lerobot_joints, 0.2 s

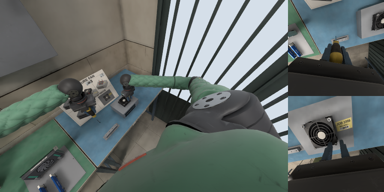R joints 34 53 -52 121 59 -96 39, 608 -272 115, 0 0 -100, 28 -96 0, 24. L joints 70 34 -81 127 75 -97 77, 557 18 260, 0 -1 -100, -22 -97 1, 29. Torso joints 880. Base. Head -38 50. Camera 125 -50 774, 50 -40 -77, -62 -79 0
{"right_j1.pos": 34.4, "right_j2.pos": 53.3, "right_j3.pos": -51.9, "right_j4.pos": 120.6, "right_j5.pos": 58.6, "right_j6.pos": -95.8, "right_j7.pos": 38.5, "right_grip.pos": 22, "left_j1.pos": 70.4, "left_j2.pos": 34.4, "left_j3.pos": -81.4, "left_j4.pos": 126.8, "left_j5.pos": 74.9, "left_j6.pos": -96.9, "left_j7.pos": 77.3, "left_grip.pos": 26, "t1.pos": 879.8, "forward.pos": 0.0, "left.pos": 0.0, "turn_left.pos": 0.0, "pan.pos": -38.0, "tilt.pos": 49.9}

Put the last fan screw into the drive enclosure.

{"right_j1.pos": 34.8, "right_j2.pos": 53.4, "right_j3.pos": -51.6, "right_j4.pos": 120.9, "right_j5.pos": 59.1, "right_j6.pos": -96.3, "right_j7.pos": 38.7, "right_grip.pos": 22, "left_j1.pos": 70.4, "left_j2.pos": 34.4, "left_j3.pos": -81.4, "left_j4.pos": 126.8, "left_j5.pos": 75.0, "left_j6.pos": -96.9, "left_j7.pos": 77.3, "left_grip.pos": 0, "t1.pos": 879.8, "forward.pos": 0.0, "left.pos": 0.0, "turn_left.pos": 0.0, "pan.pos": -38.0, "tilt.pos": 49.9}
